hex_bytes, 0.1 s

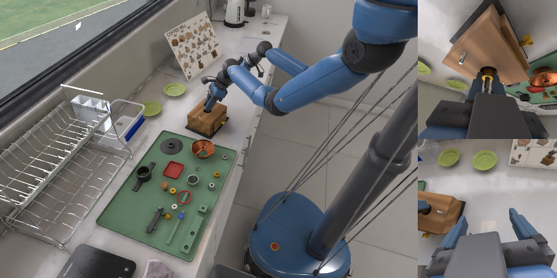R 120 735 1172, -64 75 13, 20 0 98, 94. L -1 777 979, -45 89 -7, 16 0 -99, 23. Base. Camera 1737, 1 71 70, 100 -1 0

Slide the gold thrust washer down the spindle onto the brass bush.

8008008008008008000008057FF80B800800800FEE800800800
